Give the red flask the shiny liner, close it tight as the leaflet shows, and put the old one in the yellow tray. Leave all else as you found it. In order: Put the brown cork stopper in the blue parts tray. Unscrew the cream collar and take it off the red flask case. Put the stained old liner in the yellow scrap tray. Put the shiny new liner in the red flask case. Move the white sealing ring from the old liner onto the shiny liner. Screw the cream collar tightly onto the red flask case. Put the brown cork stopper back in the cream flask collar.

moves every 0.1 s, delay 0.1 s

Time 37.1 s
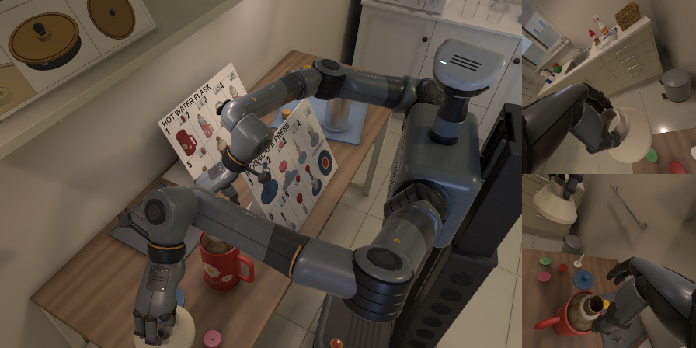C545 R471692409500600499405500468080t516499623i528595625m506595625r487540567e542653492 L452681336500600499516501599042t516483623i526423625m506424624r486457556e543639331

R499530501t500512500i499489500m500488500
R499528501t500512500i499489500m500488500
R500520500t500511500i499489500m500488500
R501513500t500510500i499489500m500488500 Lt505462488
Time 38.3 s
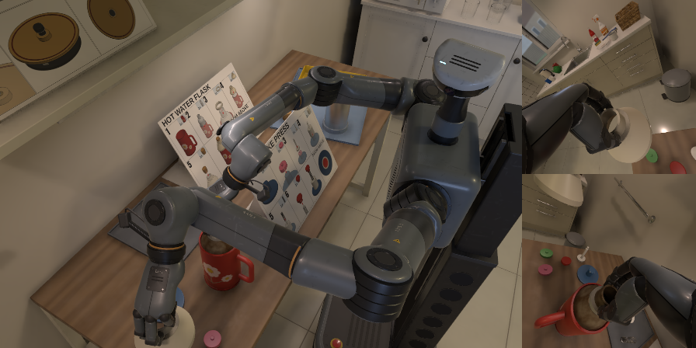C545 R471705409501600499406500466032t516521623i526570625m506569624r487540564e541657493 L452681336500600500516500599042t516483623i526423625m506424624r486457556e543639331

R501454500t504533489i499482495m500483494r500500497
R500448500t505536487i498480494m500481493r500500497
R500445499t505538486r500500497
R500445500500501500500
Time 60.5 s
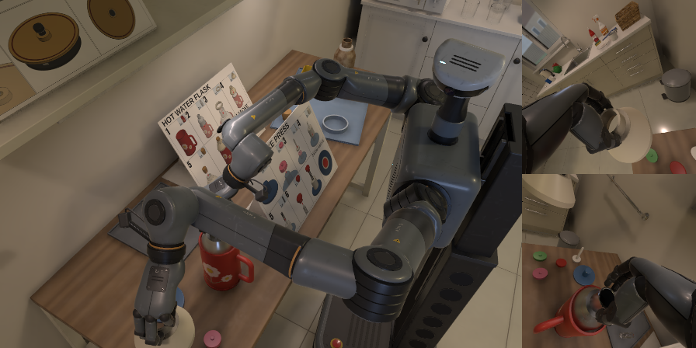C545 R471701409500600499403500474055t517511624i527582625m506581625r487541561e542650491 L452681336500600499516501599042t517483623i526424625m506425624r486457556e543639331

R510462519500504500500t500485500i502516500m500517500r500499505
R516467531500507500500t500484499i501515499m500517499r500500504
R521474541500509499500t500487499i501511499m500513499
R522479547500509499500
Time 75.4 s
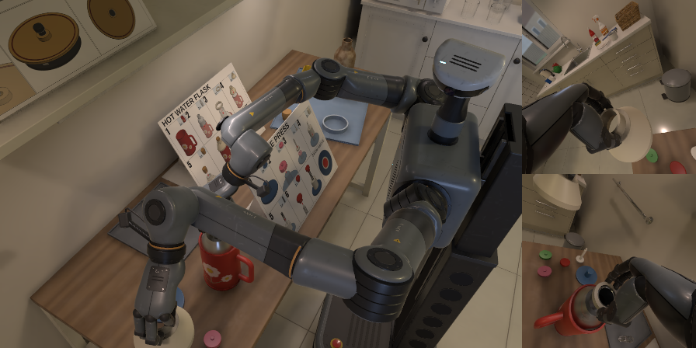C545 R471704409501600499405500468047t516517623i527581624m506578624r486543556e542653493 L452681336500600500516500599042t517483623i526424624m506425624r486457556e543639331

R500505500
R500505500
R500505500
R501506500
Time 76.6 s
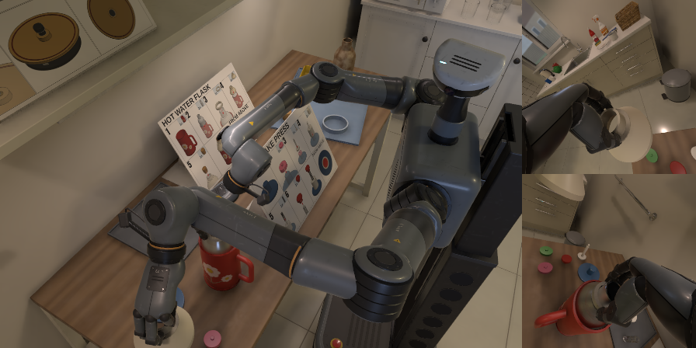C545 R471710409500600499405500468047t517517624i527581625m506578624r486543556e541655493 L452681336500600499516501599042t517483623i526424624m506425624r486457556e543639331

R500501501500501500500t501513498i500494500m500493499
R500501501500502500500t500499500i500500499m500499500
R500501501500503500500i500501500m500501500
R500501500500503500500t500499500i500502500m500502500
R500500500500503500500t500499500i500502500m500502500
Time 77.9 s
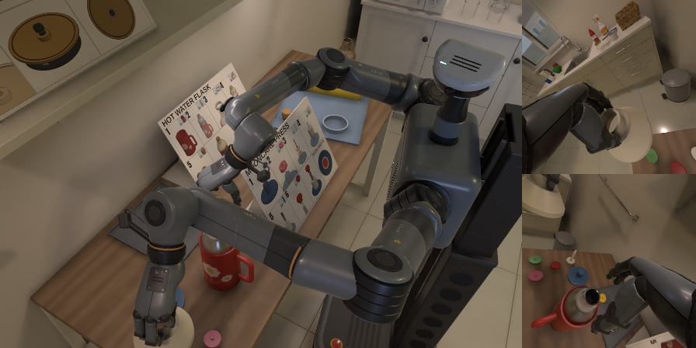C545 R474687420499600498401499484081t517498624i528595625m506595625r487540566e545644499 L452681337500600500515500599042t517483623i526424624m506425624r486457556e543639331

R514480549500513499500 L509497533
R515484550500513499500 L512497545e495490508
R515486550501513499500 L513498551e493487512
R515489552501514499500 L514498554e490487515
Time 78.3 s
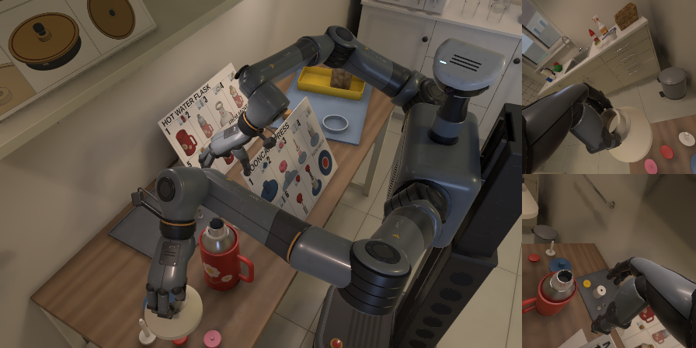C545 R479681439499600498400500501081t517498624i528595625m506595625r487541567e552637515 L456681354499600499516501599042t517483623i526424624m506425624r486457556e541636334

R515492552500514499500 L515498554e489487517
R516495552500513499500 L515499554e488486520
R517496552501513499500 L515500555e487486523
R517498553501514499500 L515500555e486486526
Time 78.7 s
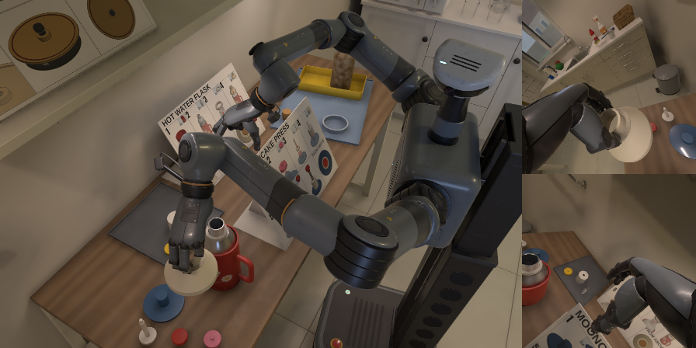C545 R486678461499600498402500520081t517498624i528595625m506595625r487541567e562635529 L462680377499600499516501599042t517483623i526424624m506425624r486457556e535630342

R516500552501514500500 L514501553e486486528
R516502551500514500500 L513502551e486487529
R517502552500514499500 L513503550e489485533
R518501552501514499500 L512502542e494483532
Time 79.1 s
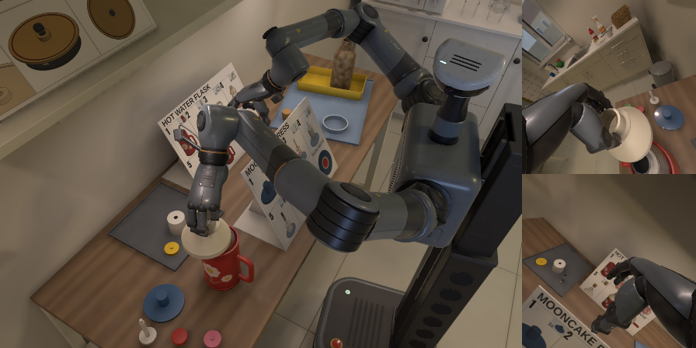C545 R493678483499600498408500540081t517498624i528595625m506595625r487541567e574635542 L468682400500600499516501599042t517483623i526424624m506425624r486457556e530624355

R518500553501514499500 L510500532e497487525
R517498552500513499500 L506500517
R516498552500513499500 L502500505
R515499551501513500500
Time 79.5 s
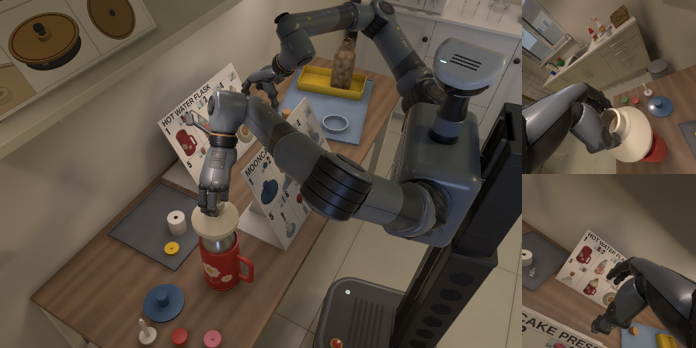C545 R500678506499600498418500558081t517498624i528595625m506595625r487541567e588637550 L471682409500600499516501599042t517483623i526424624m506425624r486457556e529620362

R515500551501514500500
R515501551500514499500e528503509
R515501551500513499500e527503507
R516501551501513500500e526504506
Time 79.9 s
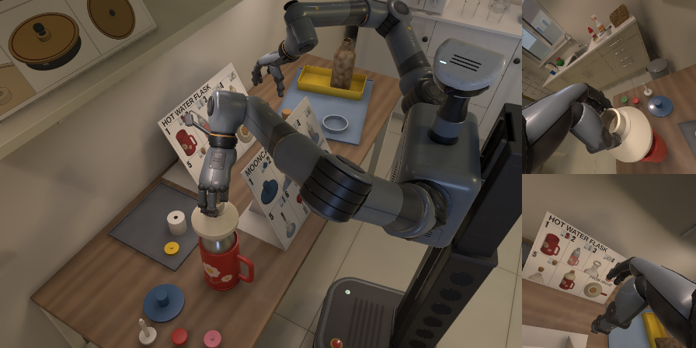C545 R506678528499600499432501573081t517498624i528595625m506595625r487541567e601638555 L471682408500600499516501599042t517483623i526424624m506425624r486457556e529621362

R516501552501514500500
R516501552500514500500
R516502552500514500500
R515504551500513500500
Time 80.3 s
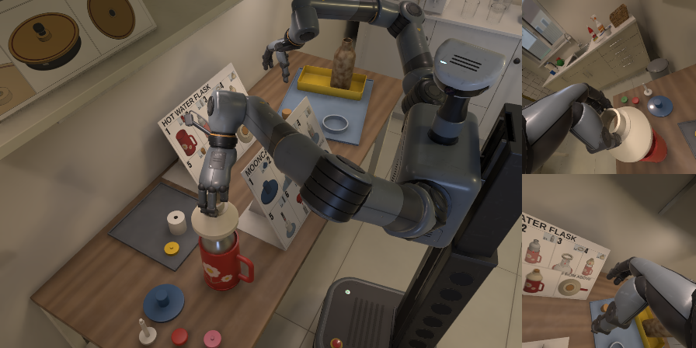C545 R513679551499600499448500586081t517498624i528595625m506595625r487541567e611641557 L471682408500600500516500599042t517483623i526424624m506425624r486457556e529620362

R514507551501513500500
R515511551501513500500
R515515549500513499500
R514518547500513500500
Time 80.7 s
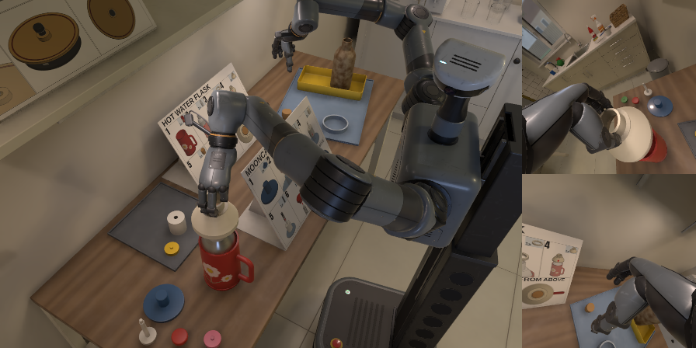C545 R519684573499600499466501594081t517498624i528595625m506595625r487541567e616644558 L471682408500600500516500599042t517483623i526424624m506425624r486457556e529621362

R513522545501512500500
R512531539501510500500
R510540529500508500500
R507547517500505500500
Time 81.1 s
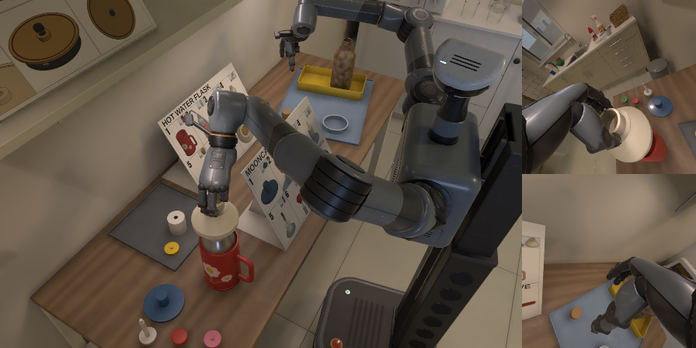C545 R524699591499600499482501598081t517498624i528595625m506595625r487541567e618647559 L471682408500600500516501599042t517483623i526424624m506425624r486457556e529621362

R503551507501502500500e497506502
R501553503e494505502
R500551501e491505502
R500552500e489509503
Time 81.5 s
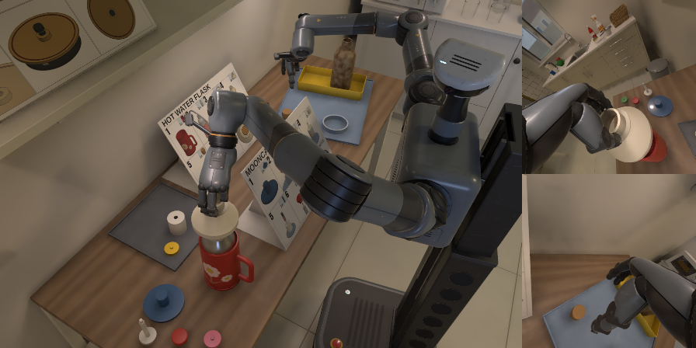C545 R525719592500600500483500599081t517498624i528595625m506595625r487541567e615649560 L471682408500600500516500599042t517483623i526424624m506425624r486457556e529620362

R500552499
R500545499
R500533499
R500518499
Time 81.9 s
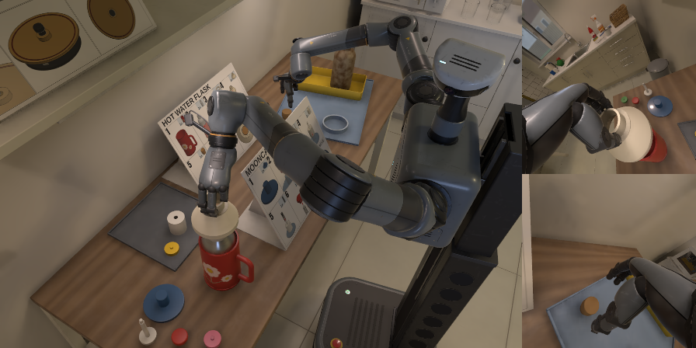C545 R524738592499600500483500598081t517498624i528595625m506595625r487541567e610654561 L470682409500600499516501599042t517483623i526424624m506425624r486457556e529620362

hold
hold
R500499500
R500501500t500502500i500497500m500497500 L500501500
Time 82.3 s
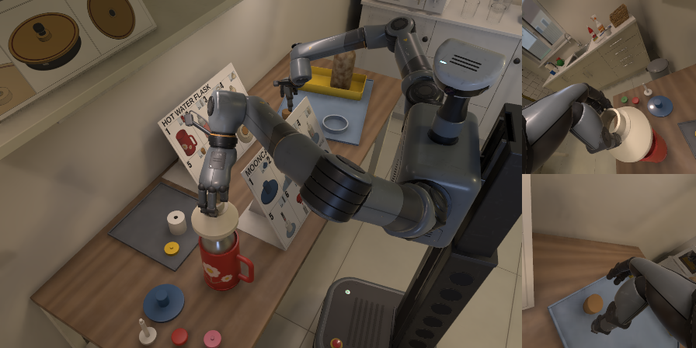C545 R525740592499600500483500599081t517498624i528595625m506595625r487541567e610654561 L471682408500600500516501599042t517483623i526424624m506425624r486457556e529620362

R500511501t500508500i499491500m500492500 L501506501
R500521501t500511500i499487500m500488500 L502513501
R500527500t500511500i499488500m500488500 L501521501
R500526500t500510500i499488500m500488500 L500527501
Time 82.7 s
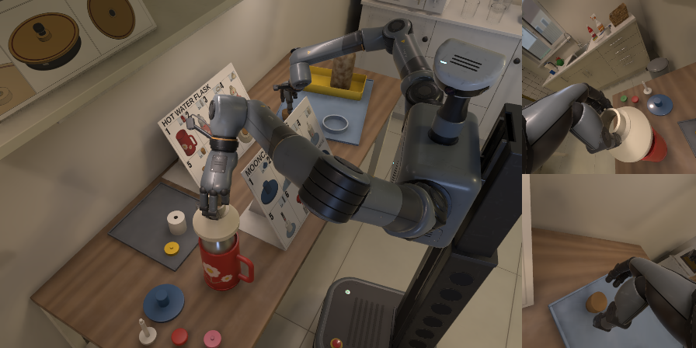C545 R525747592499600500483500598058t517508624i527582625m506584625r487541567e607657561 L471687409500600499516501599042t516483623i526424624m506425624r486457556e527622362

R501520500t500510500i499488500m500488500 L500526500
R501512500t500509500i499488500m500488500 L500521499
R500504500500499501500t500509500i500495500m500495500 L501516498
R500500501t500509500i500496500m500495500 L501513499
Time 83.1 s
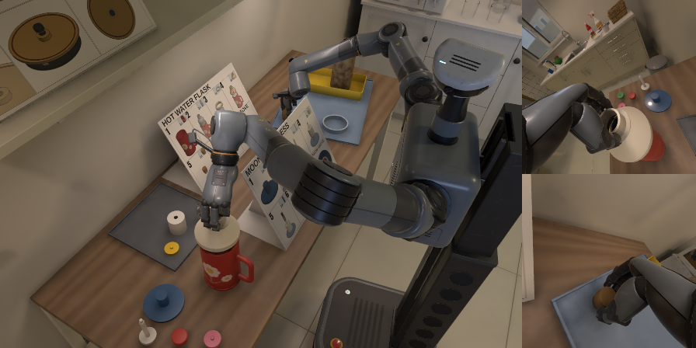C545 R524754592499600500482500598036t517518624i526570625m506570625r487541567e605659562 L471697409500600499516501599042t516483623i526424624m506425624r486457556e525625363

R501499501500500500500t501511498i500494498m500495498r500500499 L501511499
R500499501500501500500t503524493i499485496m500488495r500500497 L500510500
R500499500500500500500t504534488i498480494m500483493 L500508500e499500503
R500496500500499500500t503527492i499484496m500488496r500500497 L500508499
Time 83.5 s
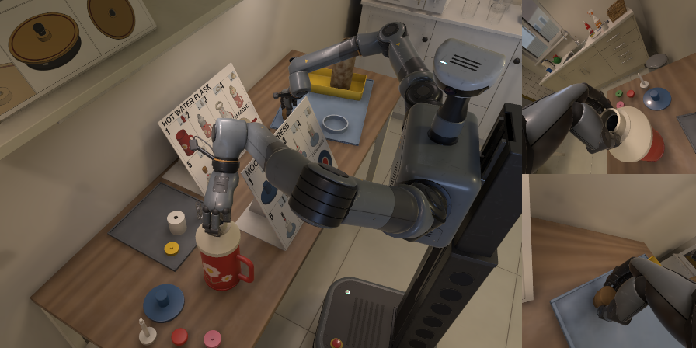C545 R524753592499600500482500598031t517521623i526569624m506569624r487541564e605659562 L471702408500600499516501599042t517483623i526424624m506425624r486457556e524626363

R501483500500499500500t502522494i499486497m500490497r500500497 L500508500
R500468499500499500500r500500497 L500508500500504500500
R499455499t502520495i499487497m500491497r500500497 L500508499500522500500
R498448500t503518496i499488497m500492497r500500497 L499508499500542499500
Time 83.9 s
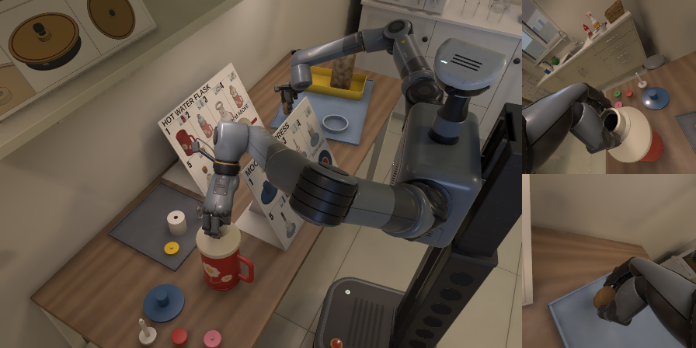C545 R525741593498600500481500598032t516521623i526569625m506569624r487541561e610655561 L471703409499600499529501596042t516483623i526424624m506425624r486457556e525626361

R499446500t503519495 L499508499500552499500e519508459
R500448500t503521494i499487496m500491496r500501498 L500508499501554499500e522518452
R499457500t503523494i499486496m500490497r500501498 L500508499500554499500e524528448
R498468499t503527492i499485495m500489496 L500508499500554499500e528530451
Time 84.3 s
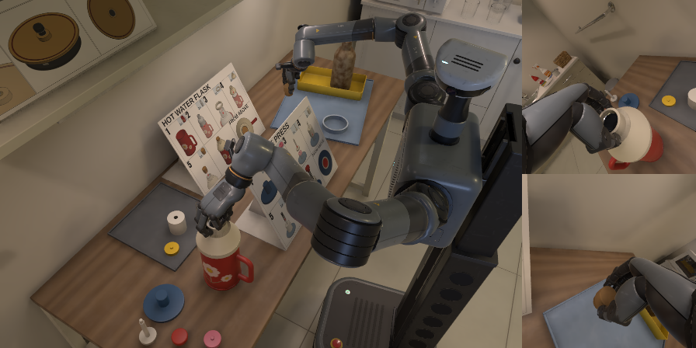C545 R525719593498600500481500598032t517520623i526569625m506568624r487541558e617650560 L471703409499600500588501548042t516483623i526424624m506425624r486457556e534633342

R498483500t503526493i499486496r500501499 L500508499500554499500e531528458
Rt502521495i499489497m500492497 L500508499500554500500t506461488i499521495m499516496e531524466
Rr500501499 L501508499500551500500
R498501500t503520495 L501508499500549499500
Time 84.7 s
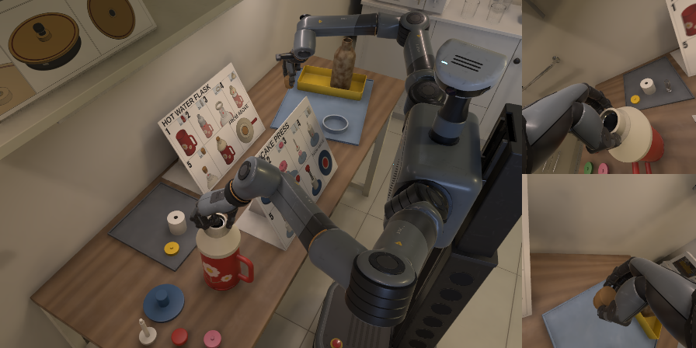C545 R525715593499600500481500598032t516520623i526569624m506568624r486542557e617649560 L471703410499600500596501472042t517483623i526424624m506425624r486457556e546642327

Rm500493497 L500508499500545499500
L500509498500542499500
L500509498500540498500
L500509498500541498500
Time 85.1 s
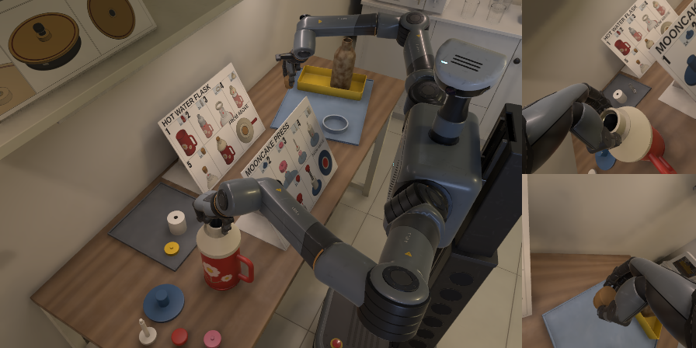C545 R525715593499600500481500598032t517520623i526569624m506568624r486543556e617649560 L471703410499600500560501420042t517483623i526423624m506425624r486457556e547643326

Rt502522495i499488497m500492498 L500509498499541499500e481497512
L500509498499544499500e474500516
L501509499500549498500
L501509499500553498500t503461487i498521496m500517494
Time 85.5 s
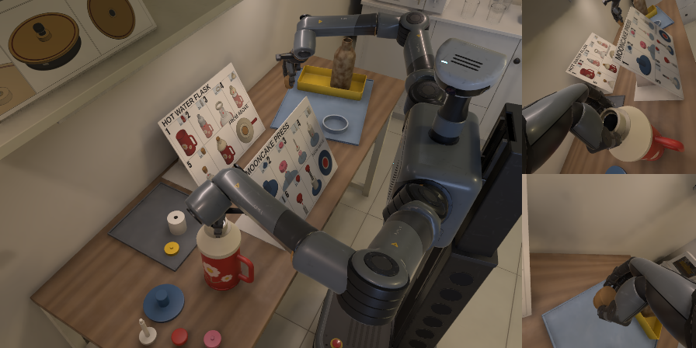C545 R525715593499600500481500598032t516521623i526569625m506569624r486543556e617649560 L471703410499600501499501400042t517483623i526423624m506425624r486457556e538642333

L500509499499554498500
Rt503520495 L500509499499554499500e463503538
L500508499499555499500e466504540
L500508499499555499500e470506539
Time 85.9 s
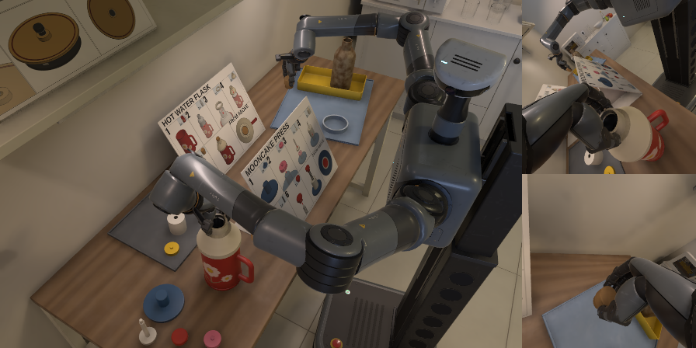C545 R525715593499600500481500598032t517521623i526569625m506568624r486543556e617649560 L472703409499600501428500431042t516483623i526424624m506425624r486457556e523643348

L499509499499554499500e475507537
L499509499499544500500
L499508499498523500500
hold
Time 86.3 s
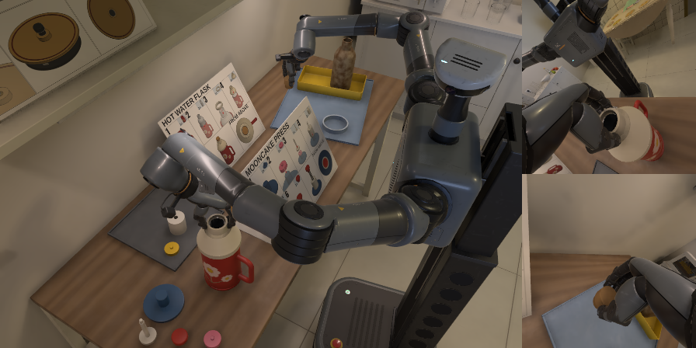C545 R525715593499600500481500598032t517521623i526569625m506568624r486543556e617649560 L472703409500600501401500483042t516483623i526424624m506425624r486457556e516644359

hold
hold
L499508499500501500500
R498500499
R497500499
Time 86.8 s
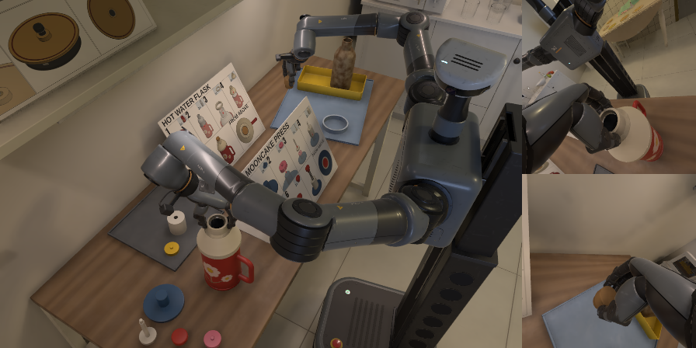C545 R525715593499600500481500598032t517521623i526569625m506568624r486543556e617649560 L472703409500600500401500485042t516483623i526424624m506425624r486457556e515644359

hold
hold
R499500499
hold
L499507498t502478495i499512498m500510497
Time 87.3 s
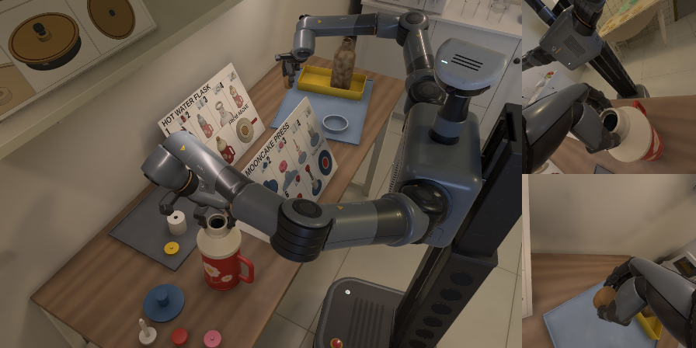C545 R525715592499600500481500598032t517521623i526569625m506568624r486543556e617649560 L472703409500600500401500485042t516483623i526424624m506425624r486457556e515644359

L499505499t500498500i500501500m500501500
L499503499t500501500i500499500m500499500
L499502499500498500500t500501500i500498500m500499500
L499500499500496500500t500501500i500498500m500498500
L500498499500493500500t500502500i500498500m500498500
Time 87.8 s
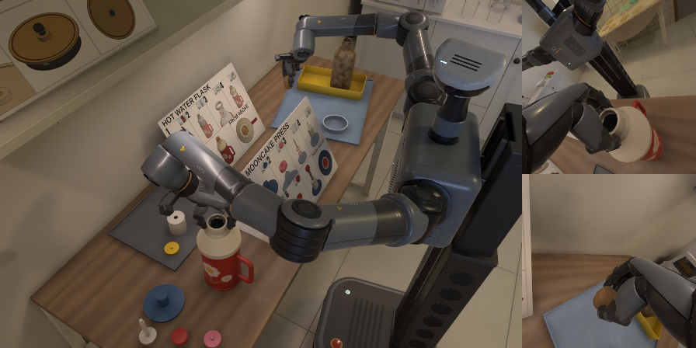C545 R525715592499600500481500598032t517521623i526569625m506568624r486543556e617649560 L472704409501600500402501482047t515485623i526421624m506422624r486457556e516644358

L500498500500483500500t501509499i501492500m500492500r500501503
L500498500500465500500t501508500i501492500m500489501r500501505e513495480
L501499499500453500500t501505500i500496500m500493501r500501505
L501500499500449500500m500500501r500501505
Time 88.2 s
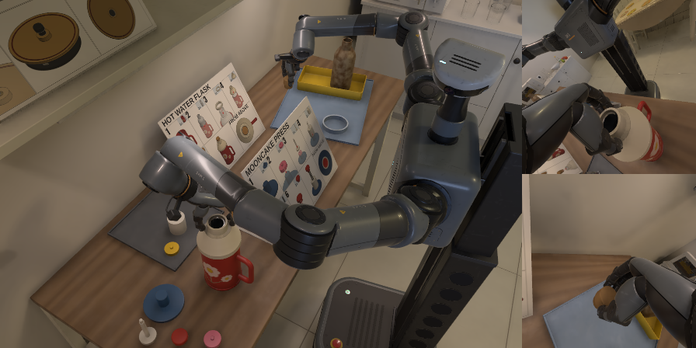C545 R524715593499600500481500598032t517521623i526569625m506568624r486543556e617650560 L472703409500600500415500448063t516493623i527414624m506413624r487458560e521643350

L501500499501448500500t501499500m500503500r500501505e529495464
L500500499501448500500i500501500m500502500r500501505
L500499500501448501500
L501500500500448501500
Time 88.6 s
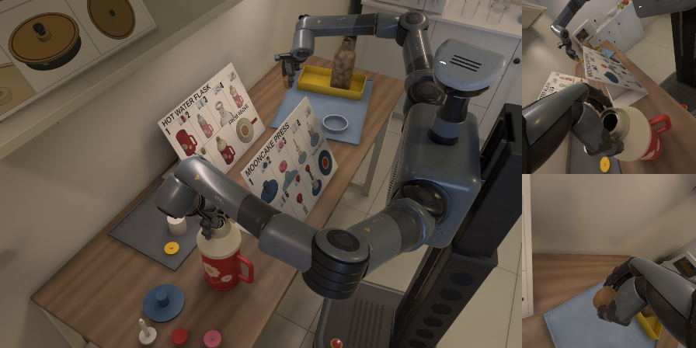C545 R525715592499600500481500598032t517521623i526569625m506568624r486543556e617649560 L471703409501600500475500403061t517492623i527414624m506415625r487459566e534642336

L501500500500450500500
L501500500501454501500
L501500500501458501500
L501499501501459501500
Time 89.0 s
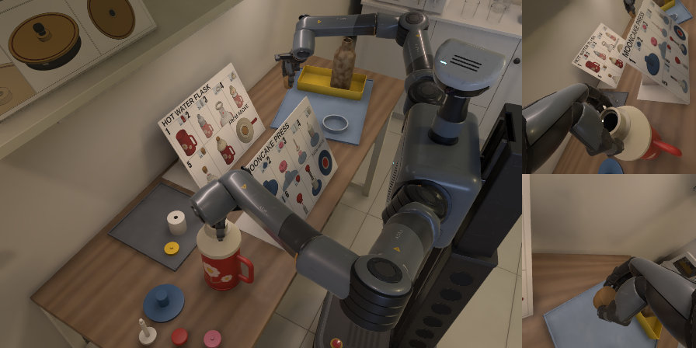C545 R525715592499600500481500598032t517521623i526569625m506568624r486543556e617649560 L471703409501600500545499411061t517492623i527415624m506415625r487460567e546644327

L500499501500459501500
L500499501500458501500
L500500501500455501500
L500500501500453501500e485492511
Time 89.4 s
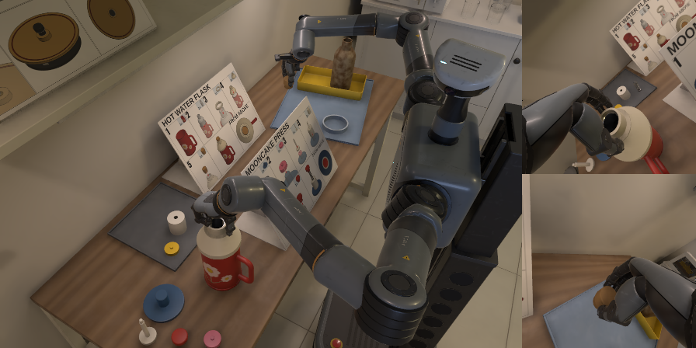C545 R525715592499600500481500598032t517521623i526569625m506568624r486543556e617649560 L471703409501600500589500454061t517492623i527415624m506415625r487460567e547646326

L500500501500451501500
L500500501499449501500
L500501500499448500500e466482535
L499500500499448500500
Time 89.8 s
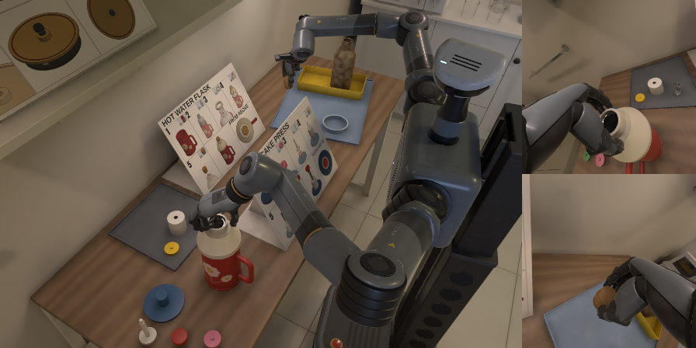C545 R525715592499600500481500598032t517521623i526569625m506568624r486543556e617649560 L471703409500600501597500526061t517492623i527415624m506415625r487460567e536640336

L499499500498448500500
R500500500 L500500500498448500500e472487544
L501499500499448500500
L501499501499455499500
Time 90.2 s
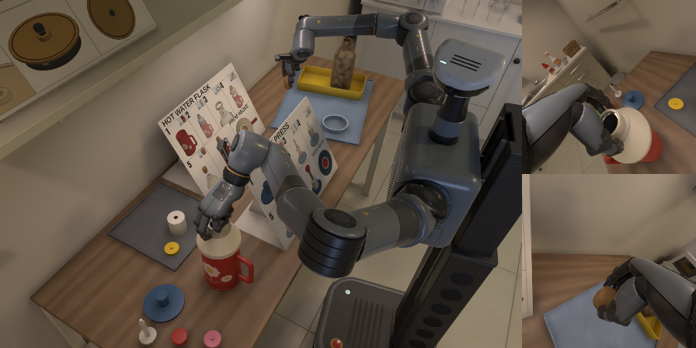C545 R525715592499600500481500598032t517521623i526569625m506568624r486543556e617650560 L471703409499600501542500591061t517492623i527415624m506415625r487460567e524634353

L501500501499474499500
hold
L501499499
hold
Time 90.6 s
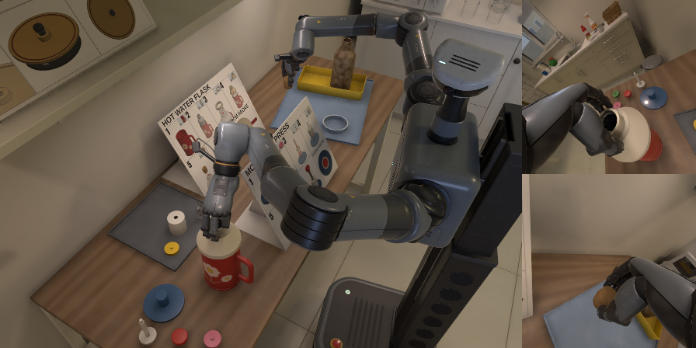C545 R524715592499600500481500598032t517521623i526569625m506568624r486543556e617650560 L471703409499600500520500598061t517492623i527415624m506415625r487460567e521634358

hold
L499500500500499500500t500498500i500502500m500501500
L499500500500497500500t500492500i499507500m500507500
L500501499500497499500t500487500i499512500m500512500e500495505
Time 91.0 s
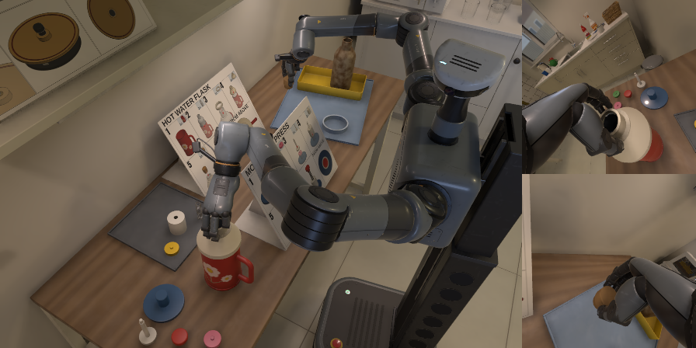C545 R525715592499600500481500598032t517521623i526569625m506568624r486543556e617650560 L471703409499600500519500598059t517491623i527416624m506415625r487460567e521634358

L500501499500497500500t500488500i499512500m500512500e501493506
L500501500t500498500i500501500m500500499e501494505
L500503500t502484498i500504499m500505498r500500498e501496504
L500506499t503469493i499511498m500512496r500500497
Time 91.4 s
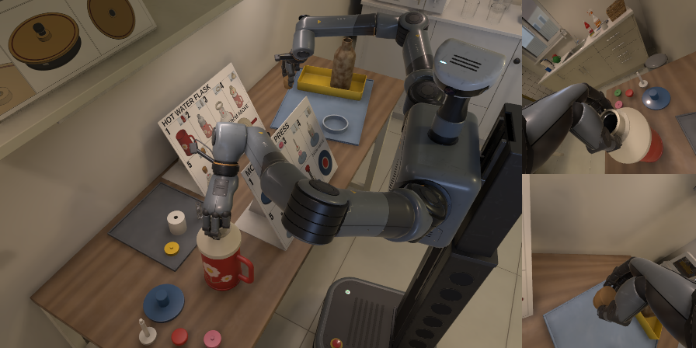C545 R525715592499600500481500598032t517521623i526569625m506568624r486543556e617649560 L471703409499600500516500599046t516485623i526423625m506422625r487460567e521632360

L500508499500504499500t504463489i499517496m500517494
L500508499500522499500m500517495r500500497
L500507498500542499500t504463488i498520495m500520494r500500497
L500507498500552500500i498520496
